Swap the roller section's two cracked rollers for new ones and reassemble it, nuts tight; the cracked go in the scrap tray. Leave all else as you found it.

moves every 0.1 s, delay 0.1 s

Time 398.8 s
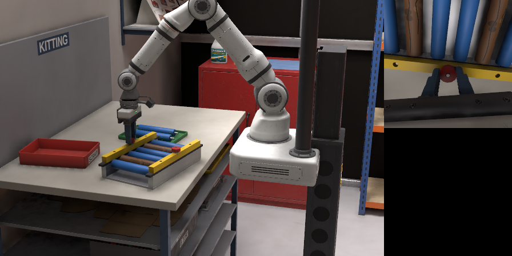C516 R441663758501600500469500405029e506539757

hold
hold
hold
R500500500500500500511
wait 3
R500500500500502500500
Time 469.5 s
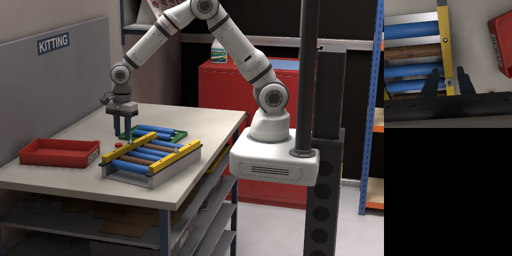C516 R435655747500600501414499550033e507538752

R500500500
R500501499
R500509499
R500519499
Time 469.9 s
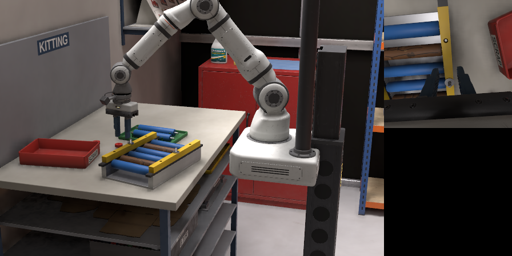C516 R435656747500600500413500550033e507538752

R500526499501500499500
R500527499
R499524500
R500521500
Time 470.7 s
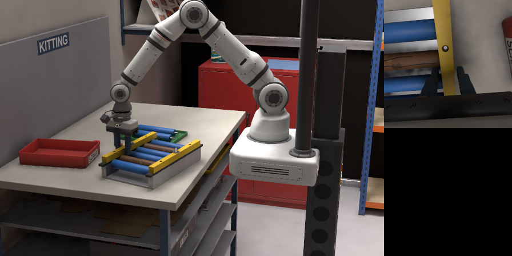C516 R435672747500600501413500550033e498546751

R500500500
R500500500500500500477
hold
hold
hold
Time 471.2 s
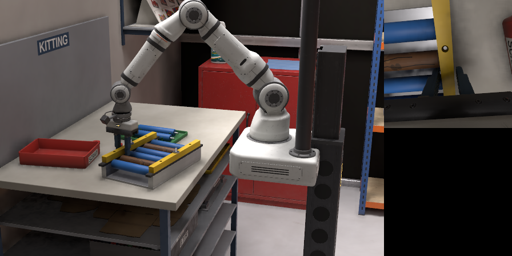C516 R435672747500600501413500550025e498546751

hold
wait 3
R500493500
R500485500
R500479500
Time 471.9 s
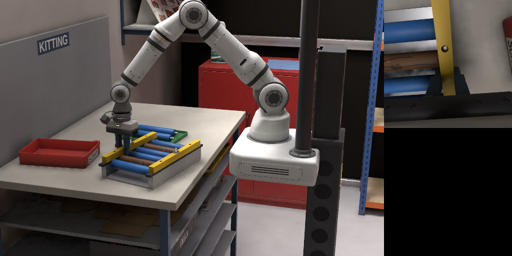C516 R435672747501600500413500550020e498546751

R500477500
R500478500
R500478500
R501479500
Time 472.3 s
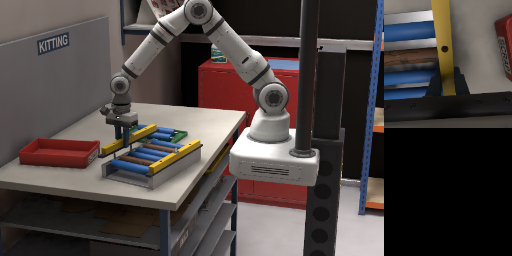C516 R435663747500600500413500550020e503542752

R500482500
R500489500
hold
hold
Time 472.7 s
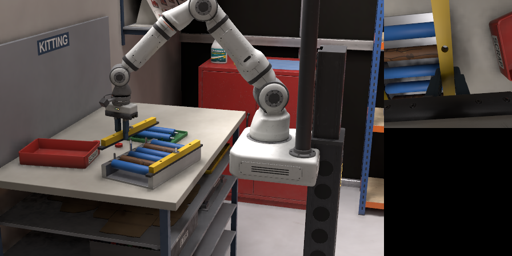C516 R435657747500600500413500550020e506539752

R489498503
R478498505
R467503508500501500500
R466509508
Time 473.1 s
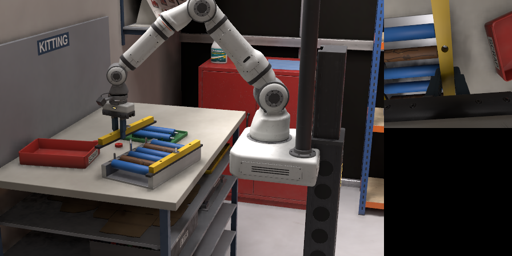C516 R431656748500600500413500550020e504541752

R474514506
R484516504
R493518502
R497519501
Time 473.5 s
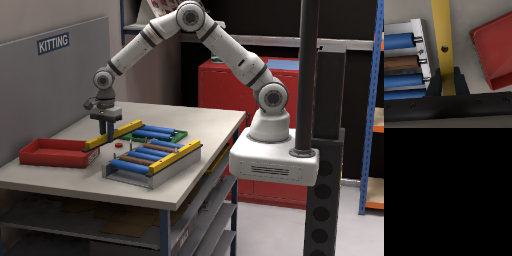C516 R420661750500600500414500551020e495549753

R500521500
R500521500500500500500
R501520500
R501520500
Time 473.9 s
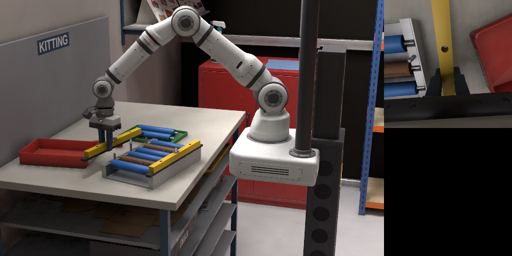C516 R419670750500600500414500551020e491553754

R501520500
R500520500
R500519500
R500517500
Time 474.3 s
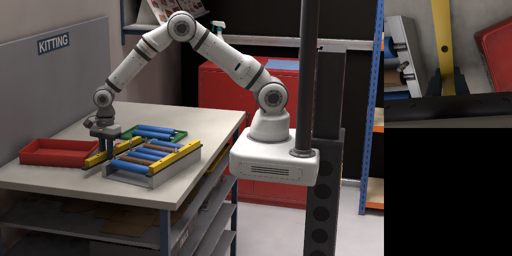C516 R419678750500600500414500551020e488557754

R501514500
R500510500
hold
R500501500
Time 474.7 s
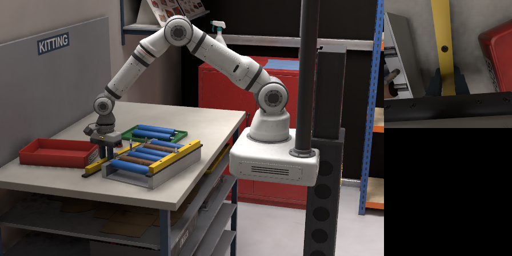C516 R419685750500600500414500551020e485561753

hold
hold
R500499500
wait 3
R500500500500500500512
hold
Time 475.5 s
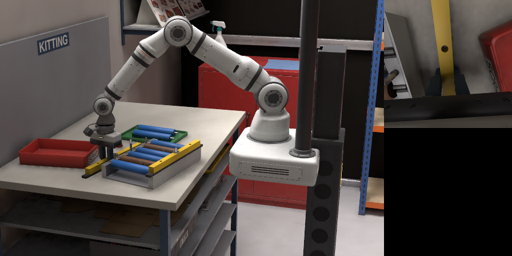C516 R419685750500600500414500551020e485561753

hold
hold
R500495500
R501484500
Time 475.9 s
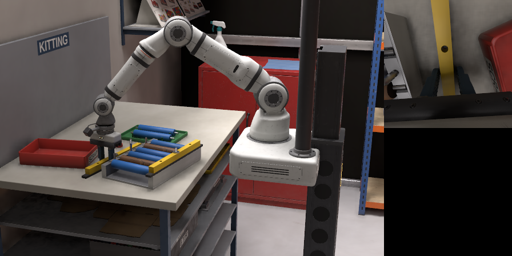C516 R419685750500600500414500551032e485561753

R501470500
R501457500
R504450499
R512449495
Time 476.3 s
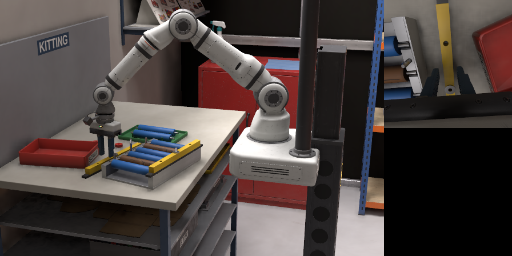C516 R419672750500600500414500551032e489555753

R525457489
R539471481500500500500
R551485474
R559494470
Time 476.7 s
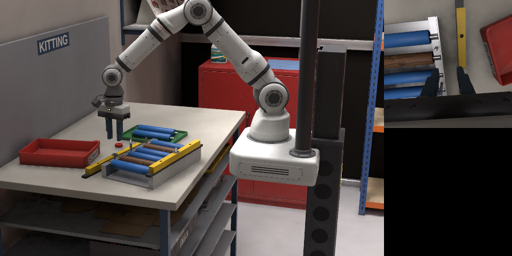C516 R431657745500600500414500551032e502542752

R563498470
R564500470
R563500469
R561500469
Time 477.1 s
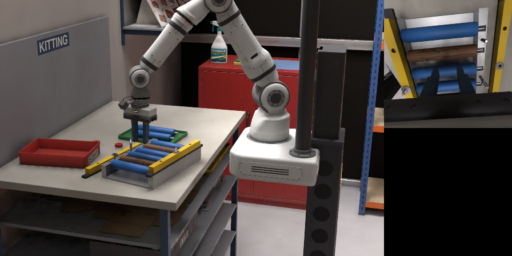C516 R456656733499600500414499551032e517532747

R555500473
R543500480
R528500487499500500500
R513500493
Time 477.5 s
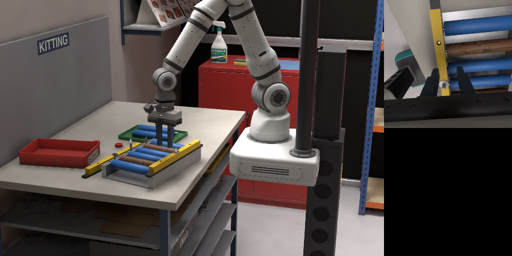C516 R475656724499600500414499551032e530526743

hold
hold
hold
R500510501500500499500
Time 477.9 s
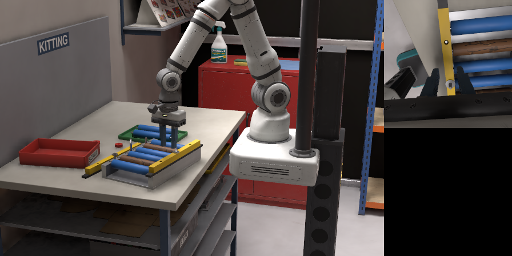C516 R478656722499600500414499551032e532525743

R500519501
R499526501
R499525501
R500523501
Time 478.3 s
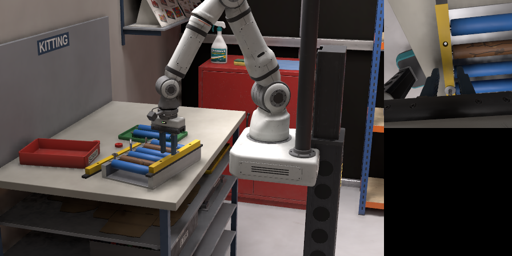C516 R478664723500600500414500551032e527527741

R500520500
R500516500
R501512500
R501507500
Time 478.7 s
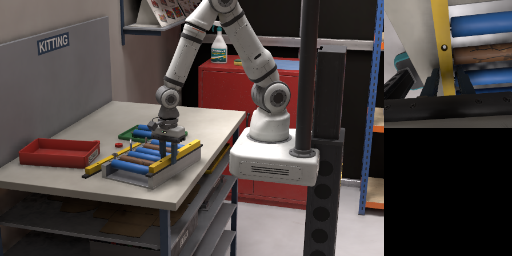C516 R478671723500600500414500551032e520531739

hold
hold
R500499500501500500477
hold
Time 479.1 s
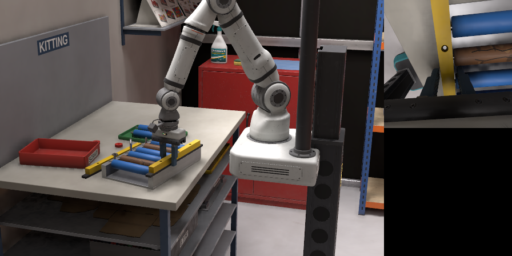C516 R478672723500600500414500551032e519532738

hold
R500500500
hold
hold
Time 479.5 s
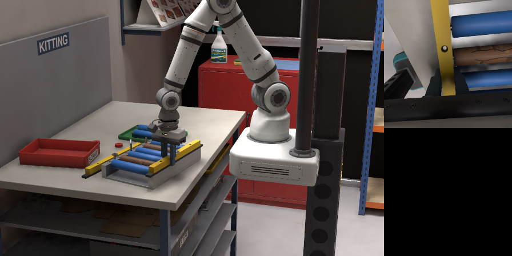C516 R478672723500600500414500551020e519532738

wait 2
R500493500
R500486500
R500479500
R500477500
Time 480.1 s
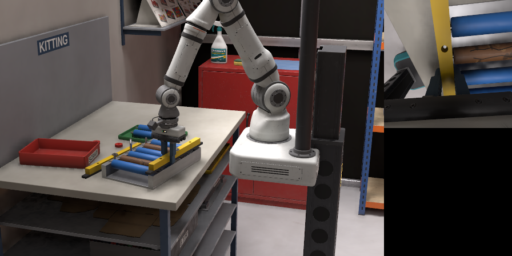C516 R478669723500600500414500551020e521531739

R500477500500500499500
R500479500
R500480500
R500483500
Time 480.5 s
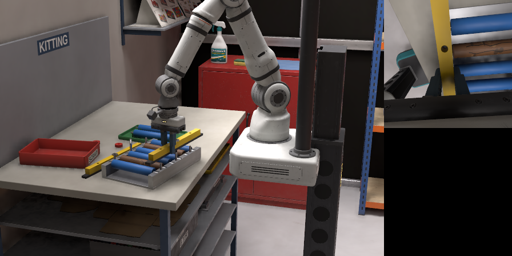C516 R478660723501600500414500551020e528527741

R500489500
hold
R500499500
hold
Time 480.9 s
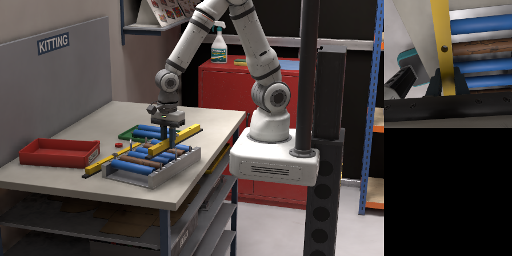C516 R478657723501600500414500551020e531525743

hold
R504499512500499500500
R508499525500498500500
R513499539500498500500
R515498546501498500500
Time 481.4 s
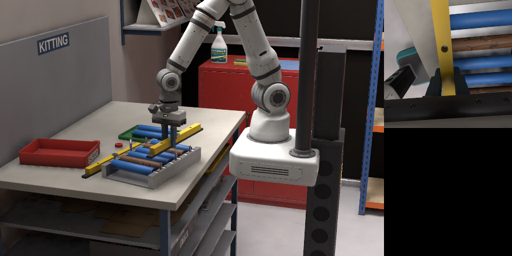C516 R479657727500600500413501549020e533525745

R516499550501498500500
R516498551501498500500
R516499551501498500500
R516498550502498500500
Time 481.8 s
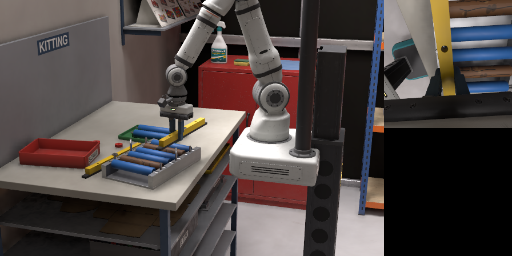C516 R485657746500600499412501547020e538522752

R516499550502497500500
R516499551
R516499551501498500500
R517499551501498500500
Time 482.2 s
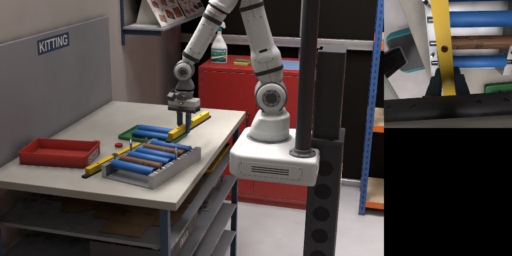C516 R491657763500600500410500544020e543521759

R517498551501497500500
R516498551501497499500
R516499551
R516499551502498499500
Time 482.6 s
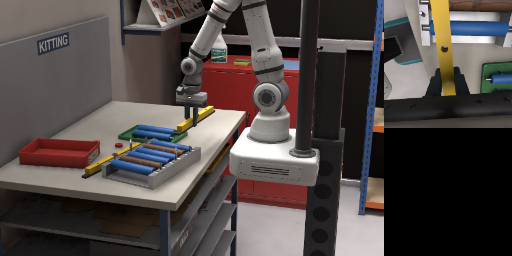C516 R498656785500600499408500540020e546521765

R517499551502498500500
R516498551501497500500
R516499551501497500500
R516500550
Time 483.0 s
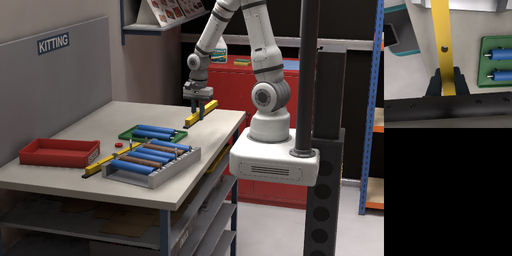C516 R505656805499600499407500537020e547521773

R515503544501498499500
R512506536501498499500
R507511526
R505515517
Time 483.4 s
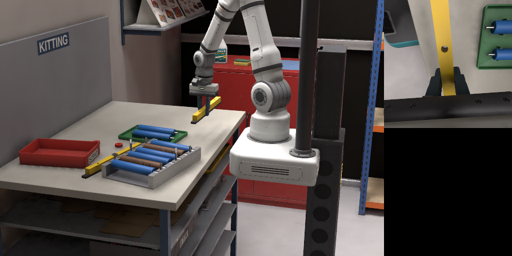C516 R510657822500600499406500534020e546524782

R503519510
R502520506
R500521502
R500521500
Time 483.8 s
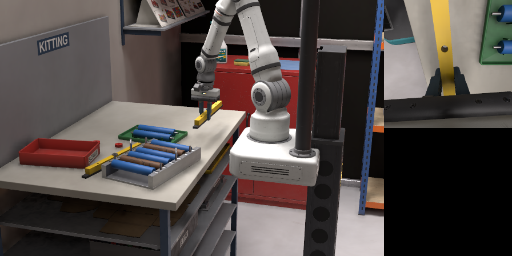C516 R512665827500600500406500534020e542527789

R500522500
R500521500
R500521500
R500521500
